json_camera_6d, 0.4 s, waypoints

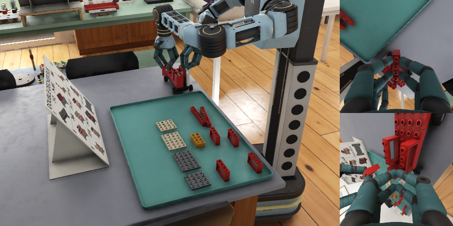R 73 -213 1561, -47 88 -7, 73 43 53, 0, tips 19 -4 131, 19 6 130, -19 4 131, -19 -6 131. L -14 -210 1501, 5 85 52, -90 -18 40, 9, tips 18 12 129, 19 -13 130, -19 -14 130, -19 11 130. Base. Camera 1510, -3 -85 -52
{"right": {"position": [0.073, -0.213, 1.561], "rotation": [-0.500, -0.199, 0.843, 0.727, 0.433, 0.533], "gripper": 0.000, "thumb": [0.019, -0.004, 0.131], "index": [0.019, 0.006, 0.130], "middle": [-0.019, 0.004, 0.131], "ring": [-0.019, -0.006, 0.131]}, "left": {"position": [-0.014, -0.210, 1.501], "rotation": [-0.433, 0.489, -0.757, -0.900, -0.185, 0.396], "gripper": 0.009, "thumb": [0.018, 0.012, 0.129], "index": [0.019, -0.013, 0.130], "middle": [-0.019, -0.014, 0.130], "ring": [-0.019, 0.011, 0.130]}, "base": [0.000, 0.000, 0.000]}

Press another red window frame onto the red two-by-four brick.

{"right": {"position": [0.073, -0.211, 1.562], "rotation": [-0.499, -0.195, 0.845, 0.730, 0.431, 0.531], "gripper": 0.000, "thumb": [0.019, 0.009, 0.124], "index": [0.019, -0.012, 0.120], "middle": [-0.019, -0.015, 0.120], "ring": [-0.019, 0.013, 0.120]}, "left": {"position": [-0.028, -0.234, 1.541], "rotation": [-0.718, 0.392, -0.575, -0.693, -0.338, 0.636], "gripper": 0.000, "thumb": [0.018, -0.008, 0.119], "index": [0.019, 0.021, 0.108], "middle": [-0.019, 0.020, 0.109], "ring": [-0.019, -0.022, 0.108]}, "base": [0.000, 0.000, 0.000]}
